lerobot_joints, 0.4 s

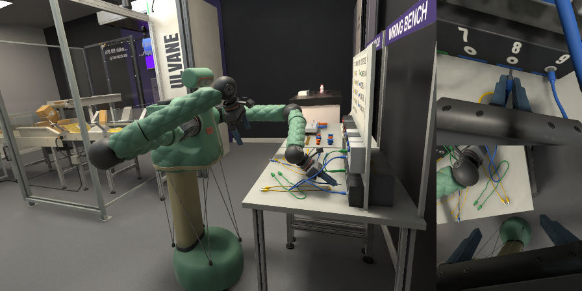R joints 131 91 -104 127 -65 90 -137, 522 -452 1163, 17 34 -93, 1 -94 -34, 110. L joints 90 2 -105 88 36 -78 100, 860 -258 894, 80 0 -60, 1 -100 0, 13. Torso joints 609. Base. Camera 859 -1398 1374, -42 87 -24, 91 41 -10
{"right_j1.pos": 131.1, "right_j2.pos": 90.6, "right_j3.pos": -104.5, "right_j4.pos": 127.3, "right_j5.pos": -65.2, "right_j6.pos": 90.4, "right_j7.pos": -137.4, "right_grip.pos": 100, "left_j1.pos": 90.1, "left_j2.pos": 2.1, "left_j3.pos": -104.6, "left_j4.pos": 87.8, "left_j5.pos": 35.8, "left_j6.pos": -77.9, "left_j7.pos": 99.7, "left_grip.pos": 11, "t1.pos": 609.5, "forward.pos": 0.0, "left.pos": 0.0, "turn_left.pos": 0.0}

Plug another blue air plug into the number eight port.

{"right_j1.pos": 131.1, "right_j2.pos": 90.6, "right_j3.pos": -104.5, "right_j4.pos": 127.3, "right_j5.pos": -65.2, "right_j6.pos": 90.4, "right_j7.pos": -137.4, "right_grip.pos": 100, "left_j1.pos": 89.7, "left_j2.pos": 1.8, "left_j3.pos": -103.7, "left_j4.pos": 84.7, "left_j5.pos": 37.5, "left_j6.pos": -76.2, "left_j7.pos": 96.9, "left_grip.pos": 0, "t1.pos": 609.5, "forward.pos": 0.0, "left.pos": 0.0, "turn_left.pos": 0.0}
